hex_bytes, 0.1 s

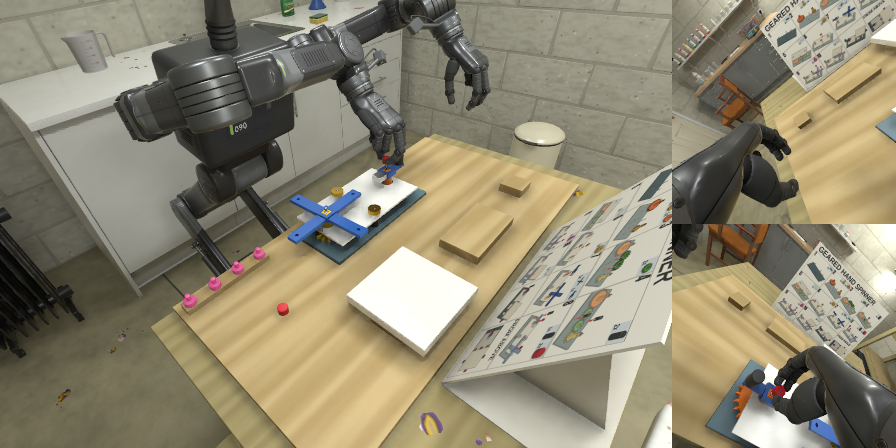R 79 403 706, 0 100 0, 72 0 -69, 11, tips 15 33 124, 24 59 125, 6 59 124, -10 43 56, -22 42 51. L 272 354 853, 0 100 0, -72 0 69, 35, tips 15 -22 125, 24 -72 125, 6 -72 125, -10 -40 66, -22 -40 59. Base. Camera 519, -5 64 77, 100 8 0

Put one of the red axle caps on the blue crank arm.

7F4800819800800800FFF800800800800800800800800800800800800800800800800800800800800800A22800800800800800800800800800800800800800800800800800800
